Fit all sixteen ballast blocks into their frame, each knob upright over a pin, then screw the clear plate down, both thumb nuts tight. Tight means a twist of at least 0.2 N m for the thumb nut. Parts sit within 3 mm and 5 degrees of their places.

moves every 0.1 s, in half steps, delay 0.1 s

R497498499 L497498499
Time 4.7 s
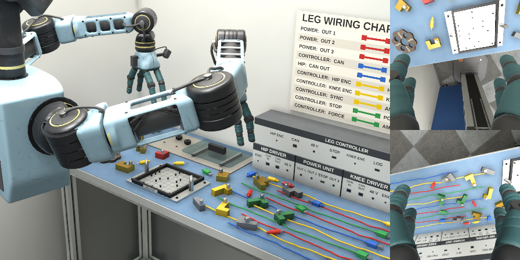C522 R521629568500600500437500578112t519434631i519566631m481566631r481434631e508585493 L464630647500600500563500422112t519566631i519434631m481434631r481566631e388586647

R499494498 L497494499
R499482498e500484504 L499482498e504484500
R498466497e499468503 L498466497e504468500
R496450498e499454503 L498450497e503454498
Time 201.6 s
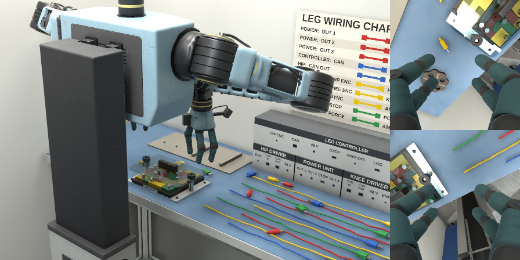C522 R505660603499600500536500407050t519467631i519533631m481533631r481467631e570602563 L458660662500600500491500400051t519533631i519466631m481467631r481533631e387580676

hold
hold
hold
hold
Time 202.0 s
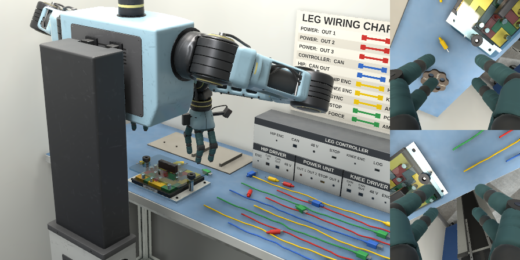C522 R504660603499600500536500407050t519467631i519533631m481533631r481467631e570602563 L458660662500600500491500400051t519533631i519466631m481467631r481533631e387580676

hold
hold
hold
hold
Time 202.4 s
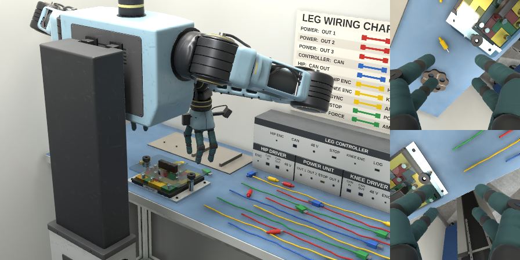C522 R504660603499600500536500407050t519467631i519533631m481533631r481467631e570602563 L458660662500600500491500400051t519533631i519466631m481467631r481533631e387580676

hold
hold
hold
hold
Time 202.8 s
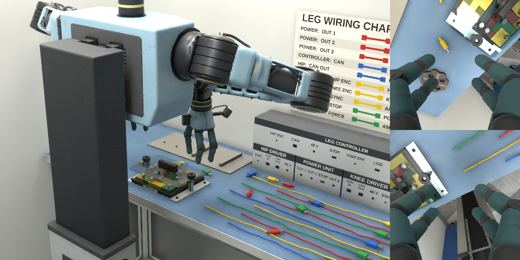C522 R504660603499600500536500407050t519467631i519533631m481533631r481467631e570602563 L458660662500600500491500400051t519533631i519466631m481467631r481533631e387580676

done
